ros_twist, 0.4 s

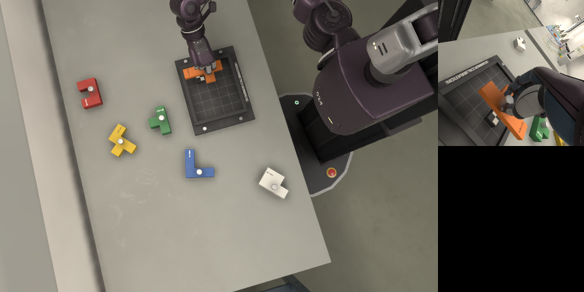R 332 -289 108, 5 1 -100, -5 100 1, 9, tips 13 31 105, 19 54 105, 4 51 103, -7 27 57, -16 28 52. Base. Camera 465 109 1130, -7 -15 -99, -91 40 0

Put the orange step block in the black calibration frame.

twist: {linear: {x: -0.018, y: -0.053, z: -0.064}, angular: {x: 0.01, y: -0.03, z: 0.02}}
gripper: {position: 0.000}
thumb: {thumb_x: 0.000, thumb_y: 0.000, thumb_z: 0.000}
index: {index_x: 0.000, index_y: 0.000, index_z: 0.000}
middle: {middle_x: 0.000, middle_y: 0.000, middle_z: 0.000}
ring: {ring_x: 0.000, ring_y: 0.000, ring_z: 0.000}
little: {little_x: 0.000, little_y: 0.000, little_z: 0.000}
cmd_vel: {linear: {x: 0.000, y: 0.000}, angular: {z: 0.000}}
